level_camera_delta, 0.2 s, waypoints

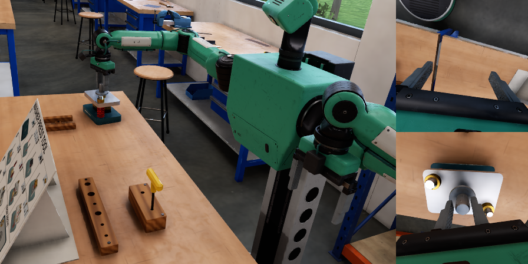R -355 574 1551, 0 100 1, -76 0 66, 34. L 285 420 617, 0 100 0, 51 0 -86, 110. Base. Camera 1592, 5 43 90, 99 -11 0

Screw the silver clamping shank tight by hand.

R500500500500500500467 L500500500 B500500500
